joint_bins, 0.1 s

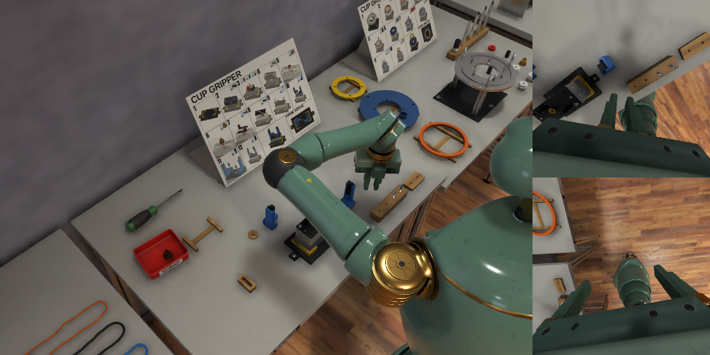R joints 143 84 -113 131 -119 129 -128, 330 -360 233, 0 0 -100, -77 -64 0, 110. L joints 107 32 -98 112 -116 102 31, 433 105 139, 0 1 -100, -30 -96 -1, 15. Torso joints 306. Base. Camera -325 598 1184, 62 -17 -76, -26 -97 0

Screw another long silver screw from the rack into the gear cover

128 128 128 128 128 128 128 255 123 116 133 118 123 133 169 36 128 128 128 128
